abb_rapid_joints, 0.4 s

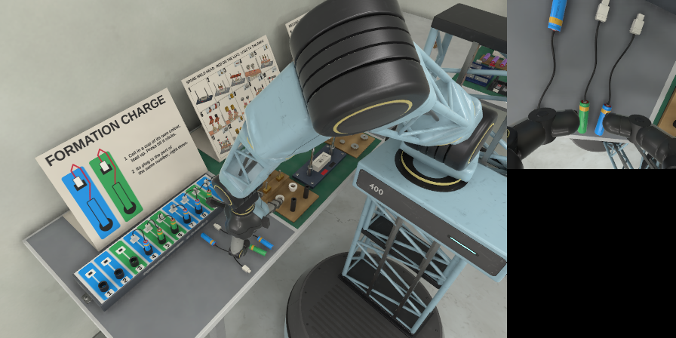R joints -4 50 -42 135 61 25 70, 370 -269 52, -20 -8 -98, -91 -35 22, 23, tips 0 -25 158, 30 124 157, 0 22 160, -30 125 157. Torso joints 579. Base. Camera 779 184 915, -48 -52 -70, -74 67 1
MoveAbsJ [-3.9,50.3,-42.3,134.6,60.9,25.0,70.4], vmax, fine, tool0;
g_MoveTo 23.2;
Set_thumb [0.0,-24.6,158.1];
Set_index [30.3,124.4,156.9];
Set_middle [0.0,21.9,159.8];
Set_ring [-30.3,124.8,156.9];
Set_torso [579.2];
Set_base [0.0,0.0,0.0];

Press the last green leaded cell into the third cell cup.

MoveAbsJ [-1.8,51.4,-39.7,135.0,64.3,23.4,70.1], vmax, fine, tool0;
g_MoveTo 23.1;
Set_thumb [0.0,-24.6,157.9];
Set_index [30.3,124.1,157.2];
Set_middle [0.0,21.9,159.9];
Set_ring [-30.3,124.3,156.5];
Set_base [0.2,0.0,0.0];
